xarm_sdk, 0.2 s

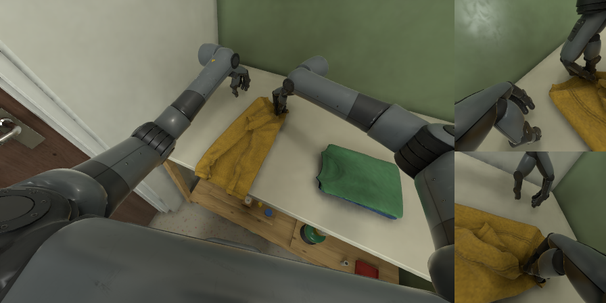R 687 -92 804, -19 -12 -97, 81 55 -23, 0, tips 14 49 123, 24 48 124, 6 52 126, -13 47 121. L 748 83 836, 0 -14 -99, -86 50 -7, 36, tips 17 -21 123, 26 -73 125, 6 -73 125, -15 -73 121. Base. Head 11 57. Camera 118 14 1333, 53 11 -84, 20 -98 0
right.set_servo_cartesian([687.0, -91.9, 803.6, -166.9, -0.3, 124.2])
right.set_gripper_position(0)
right.move_thumb(13.7, 49.0, 122.6)
right.move_index(23.6, 48.1, 124.1)
right.move_middle(5.6, 52.5, 125.9)
right.move_ring(-12.6, 47.4, 121.2)
left.set_servo_cartesian([748.2, 82.6, 835.6, -175.9, -7.0, -120.4])
left.set_gripper_position(318)
left.move_thumb(16.6, -20.6, 123.5)
left.move_index(25.9, -72.8, 124.9)
left.move_middle(5.6, -73.2, 124.8)
left.move_ring(-14.9, -73.2, 121.2)
base.move(0.0, 0.0, 0.0)
head.move(11.4, 57.4)

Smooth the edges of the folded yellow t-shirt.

right.set_servo_cartesian([686.6, -94.0, 803.3, -166.9, -0.3, 124.2])
right.move_thumb(21.1, 75.9, 109.1)
right.move_index(22.5, 32.5, 116.9)
right.move_middle(5.6, 41.5, 120.4)
right.move_ring(-13.0, 47.2, 121.1)
left.set_servo_cartesian([748.4, 82.7, 835.6, -175.9, -7.0, -120.4])
left.set_gripper_position(323)
left.move_thumb(16.7, -20.6, 124.3)
left.move_index(25.6, -73.0, 124.9)
left.move_middle(5.6, -73.1, 124.9)
left.move_ring(-15.1, -73.0, 121.2)
